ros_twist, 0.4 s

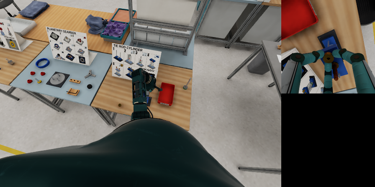R 547 57 960, 0 0 -100, -55 83 0, 23, tips 0 -20 151, 18 10 152, -17 10 152. Base. Camera 95 14 1720, 48 11 -87, 21 -98 0

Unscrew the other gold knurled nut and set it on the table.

twist: {linear: {x: 0.000, y: 0.000, z: 0.000}, angular: {x: 0.00, y: 0.00, z: 0.00}}
gripper: {position: 0.036}
thumb: {thumb_x: 0.000, thumb_y: -0.019, thumb_z: 0.002}
index: {index_x: 0.018, index_y: 0.013, index_z: 0.001}
middle: {middle_x: -0.018, middle_y: 0.011, middle_z: 0.002}
cmd_vel: {linear: {x: 0.000, y: 0.000}, angular: {z: 0.000}}
